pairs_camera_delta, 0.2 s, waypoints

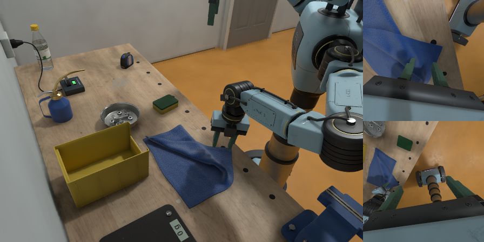R 112 -373 948, -5 76 65, 22 -63 75, 110. L 137 78 898, -13 74 66, 99 15 3, 42. Camera 1582, 5 -76 -65

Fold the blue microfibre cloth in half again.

R: position x=+0 y=+0 z=+0 | L: position x=+26 y=+25 z=+16 rotation rx=-0.1 ry=+1.6 rz=+0.3
